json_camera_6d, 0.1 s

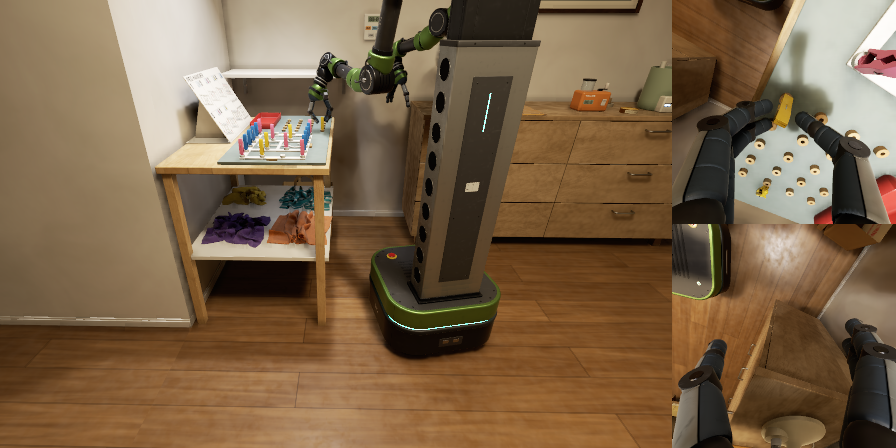R 315 -616 1801, 6 86 51, -50 -41 76, 126, tips 0 -75 146, 12 74 147, -12 74 147. L -67 -479 1632, 10 85 51, -92 27 -28, 25, tips 0 21 145, 12 -21 147, -12 -21 147. Base. Camera 1188, 0 -88 -48
{"right": {"position": [0.315, -0.616, 1.801], "rotation": [-0.863, 0.296, -0.409, -0.502, -0.413, 0.760], "gripper": 0.126, "thumb": [0.000, -0.075, 0.146], "index": [0.012, 0.074, 0.147], "middle": [-0.012, 0.074, 0.147]}, "left": {"position": [-0.067, -0.479, 1.632], "rotation": [0.373, 0.446, -0.814, -0.923, 0.268, -0.276], "gripper": 0.025, "thumb": [0.000, 0.021, 0.145], "index": [0.012, -0.021, 0.147], "middle": [-0.012, -0.021, 0.147]}, "base": [0.000, 0.000, 0.000]}

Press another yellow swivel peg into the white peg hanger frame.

{"right": {"position": [0.315, -0.616, 1.801], "rotation": [-0.863, 0.297, -0.409, -0.502, -0.414, 0.759], "gripper": 0.126, "thumb": [0.000, -0.075, 0.146], "index": [0.012, 0.074, 0.147], "middle": [-0.012, 0.074, 0.147]}, "left": {"position": [-0.067, -0.479, 1.632], "rotation": [0.379, 0.449, -0.810, -0.921, 0.268, -0.282], "gripper": 0.016, "thumb": [0.000, 0.016, 0.145], "index": [0.012, -0.016, 0.147], "middle": [-0.012, -0.016, 0.147]}, "base": [0.000, 0.000, 0.000]}
